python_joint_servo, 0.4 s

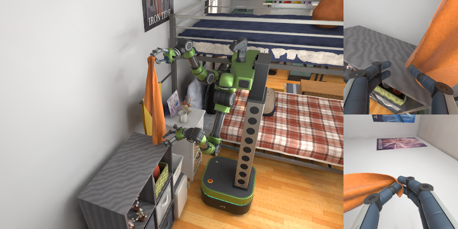R joints -63 96 54 -2 -85 1, 453 502 1550, 46 85 26, -12 -22 97, 0, tips 0 -5 145, 12 2 147, -12 3 147. L joints 78 18 128 89 -110 75, 377 590 1035, 85 30 -44, 36 -93 7, 40, tips 0 28 145, 12 -28 146, -12 -28 146. Torso joints 468. Camera -140 1653 1985, 33 -77 -54, -93 -38 -3
right.servo_j([-1.104, 1.674, 0.938, -0.029, -1.479, 0.016])
right.gripper.move(0.000)
right.move_thumb(0.000, -0.005, 0.145)
right.move_index(0.012, 0.002, 0.147)
right.move_middle(-0.012, 0.003, 0.147)
left.servo_j([1.356, 0.315, 2.235, 1.555, -1.911, 1.306])
left.gripper.move(0.040)
left.move_thumb(0.000, 0.028, 0.145)
left.move_index(0.012, -0.028, 0.146)
left.move_middle(-0.012, -0.028, 0.146)
torso.move(0.468)

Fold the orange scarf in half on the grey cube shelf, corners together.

right.move_thumb(0.000, 0.027, 0.123)
right.move_index(0.012, -0.024, 0.131)
right.move_middle(-0.012, -0.025, 0.131)
left.servo_j([1.218, 0.371, 2.216, 1.380, -1.922, 1.450])
left.gripper.move(0.044)
left.move_thumb(0.000, 0.031, 0.146)
left.move_index(0.012, -0.030, 0.147)
left.move_middle(-0.012, -0.030, 0.147)
